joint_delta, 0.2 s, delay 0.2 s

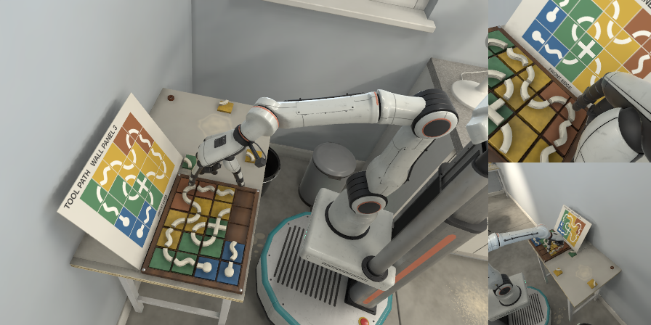R joints -17 -10 117 -6 47 -21, 525 181 77, -7 0 -100, 92 38 -6, 93, tips 22 -12 176, 21 144 177, 9 62 105, -14 57 94, -31 55 85. Torso joints 281. Base. Camera 312 756 930, 14 -62 -77, -93 -35 11

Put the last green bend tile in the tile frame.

R561556449461517534503t499498500i501502500m500500499r500501499l500500500 B500500500
